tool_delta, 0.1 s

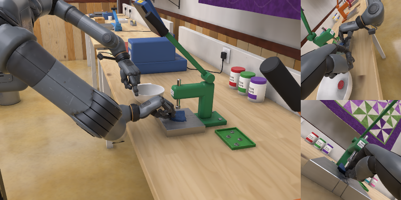R 78 467 1000, 77 59 23, 57 -80 18, 0, tips 16 35 125, 23 47 124, 6 48 125, -14 43 56. L -87 441 1182, 7 99 -8, -64 10 76, 0, tips 35 -77 94, 30 -110 121, 6 -40 65, -13 -37 60. Camera 524, 0 38 93, 100 0 0

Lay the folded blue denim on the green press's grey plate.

R500499500499500500500t502515495i499495498m500494497r500500500 L500500500t500500501i500500500m500500500r500500500
